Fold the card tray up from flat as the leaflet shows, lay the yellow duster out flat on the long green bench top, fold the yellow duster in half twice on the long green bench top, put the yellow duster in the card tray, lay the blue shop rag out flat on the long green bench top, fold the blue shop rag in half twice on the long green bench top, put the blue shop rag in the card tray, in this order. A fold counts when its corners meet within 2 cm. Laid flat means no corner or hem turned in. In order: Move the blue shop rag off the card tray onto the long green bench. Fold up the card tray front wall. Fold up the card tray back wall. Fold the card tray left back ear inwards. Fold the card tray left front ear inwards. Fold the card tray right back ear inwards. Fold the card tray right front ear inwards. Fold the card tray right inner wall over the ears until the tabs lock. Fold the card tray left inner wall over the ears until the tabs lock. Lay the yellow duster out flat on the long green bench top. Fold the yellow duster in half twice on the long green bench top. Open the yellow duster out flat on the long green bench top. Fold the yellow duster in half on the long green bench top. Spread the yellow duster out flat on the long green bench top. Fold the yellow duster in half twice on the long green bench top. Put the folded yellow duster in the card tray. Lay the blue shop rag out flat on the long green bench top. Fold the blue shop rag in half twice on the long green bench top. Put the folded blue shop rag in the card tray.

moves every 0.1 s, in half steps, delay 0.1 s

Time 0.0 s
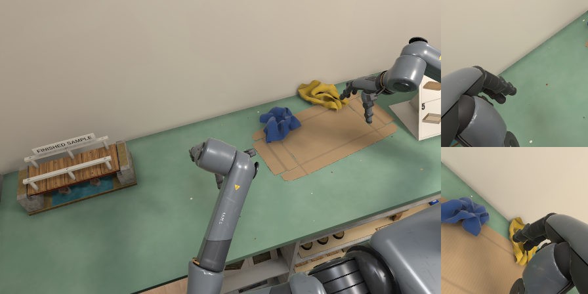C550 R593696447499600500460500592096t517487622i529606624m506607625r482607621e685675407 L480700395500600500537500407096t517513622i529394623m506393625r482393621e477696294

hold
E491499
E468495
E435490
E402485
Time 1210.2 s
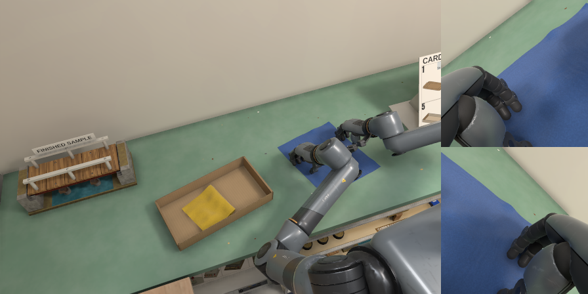C550 R597750454499600500451499587040t516519623i526575625m506575625r485575621e687663407 L558750432500600500548500412039t517481623i526425624m506425624r485424621e521728339

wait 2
Lt499501501
Rm500501500 Lm500499501
R502510501498500499500 Lt499502501
L500510500500500500500
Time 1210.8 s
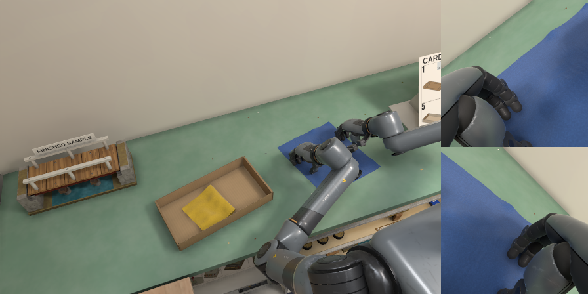C550 R597750454499600500451500587040t516519623i526575624m506575624r485575621e687663407 L558750432500600500548500412039t517481624i526425624m506425625r485424621e521728339

R502510501498500499500
Ri500500501
Rm500501501 Lt500503500
Rt501500500
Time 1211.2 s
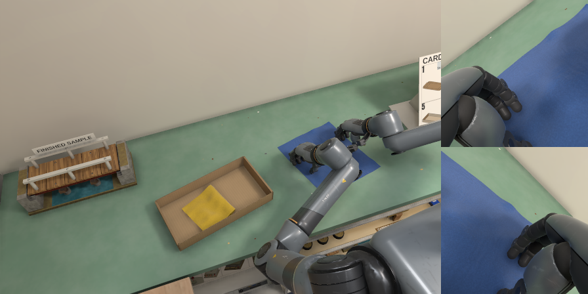C550 R597750454499600499450501587040t517519624i526575624m506575624r485575621e686662407 L558750432500600500548500412039t517481624i526425625m506425625r485424621e521728339

hold
hold
Ri500501500
Lt500503500m500499500
hold
Rm500502501
Ri500501500
hold
hold
Ri500501500
hold
Rt500500501
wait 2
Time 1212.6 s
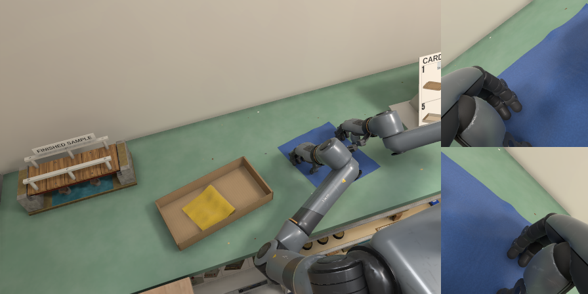C550 R597750454499600499450500587040t517519624i526575625m506575624r485575621e687663407 L558750432500600500548500412040t517481623i526425625m506425624r485424621e521728339

R503510499500502500500t499500500
hold
hold
R502510501
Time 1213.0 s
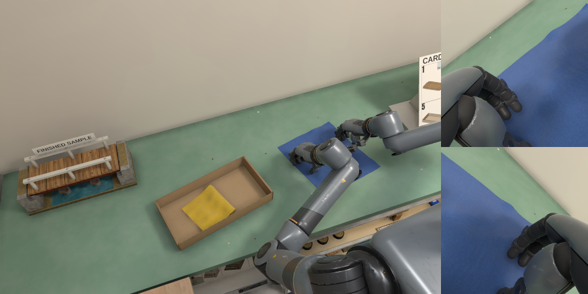C550 R597750454499600500451500587040t517519624i526575625m506576625r485575621e687663407 L558750432500600500548500412040t517482623i526425625m506425624r485424621e521728339

Rt500505499i500496500m500496500r500495500 Lt500497500i500504500m500504500r500505500
Rt500506500m500495500 Lt500496500m500505500
Ri500495500m500495500r500495500 Li500504500r500505500
Rt500504500i500496500m500495500r500495500 Lt500496500i500504500m500505500r500505500
Rt501505500i500496500m500495500r500495500 Lt500496500i500504500m500505500r500505500
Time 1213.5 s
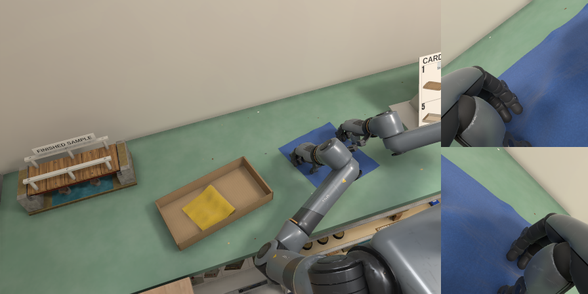C550 R598750454499600499451500587031t516523624i526571625m506571625r485570621e687663407 L559750431500600500548500412034t516480623i526429625m506429624r485429621e521728339

Rt501505500i500496500m500495500r500495500 Lt500495500i500504500r500505500
Rt501505500i500496500m500495500r500495500 Li500504500m500505500r500506500
Rt500506500i500496500m500495500r500495500 Lt501494500i500504500m500505500r500505500
Rt500506500i500495500m500495500r500495500 Lt501494500i500504500r500506500
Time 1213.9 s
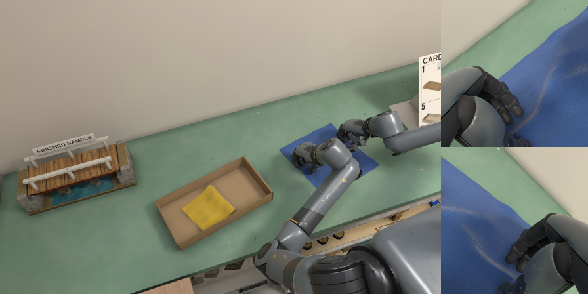C550 R598750454499600499451500587023t517526624i525566625m506565625r486564621e687663407 L559750431501600500548500412027t516478624i525434625m506435624r486436621e521728339

Rt500506500i500495500m500495500r500495500 Lt501493500i500505500m500505500r501506500
Rt500507499i500495500m500495500r500495500 Lt501493500i500505500m500505500r501506500
Rt501507499i500495500m500495500r500495500 Lt500493499i500505500m500505500r501506500
Rt501507500i500495500m500495500r500494500 Lt500492499i500505500m500505500r501506500
